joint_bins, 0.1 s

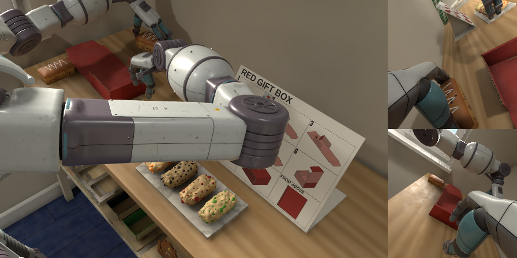R joints 82 41 -93 107 83 -34 -11, 592 46 138, 4 17 -98, 27 95 18, 49, tips 21 23 153, 30 93 154, 6 93 155. L joints 63 24 -29 50 72 -84 -82, 855 261 113, 15 2 -99, -10 100 0, 119, tips 22 19 149, 30 -135 152, 6 -130 154. Torso joints 565. Base. Camera -119 -759 938, 56 46 -68, 64 -77 0

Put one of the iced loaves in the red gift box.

128 128 128 128 128 128 128 106 128 128 128 128 128 128 128 128 128 129 128 128 127 128 128 128 248 128 128 128 128 128 128 128 128 128 128 128 128 128
